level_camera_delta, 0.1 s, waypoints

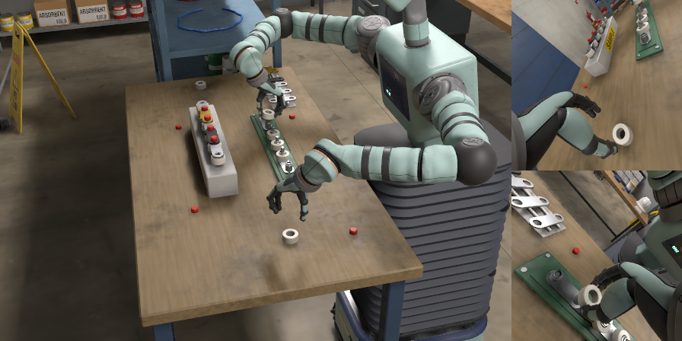R 2 861 1700, -17 99 -3, 97 17 20, 31, tips 13 17 104, 20 60 106, 5 60 105. L 43 855 1176, 0 100 0, 84 0 -55, 54, tips 13 -6 105, 20 -73 106, 6 -73 105. Base. Camera 936, -2 53 85, 100 4 0

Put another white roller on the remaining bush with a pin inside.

R502513501500502499485t501517496i499490498m501493497 L500500500500501500499t500500500i500500500m499501500 B500500500
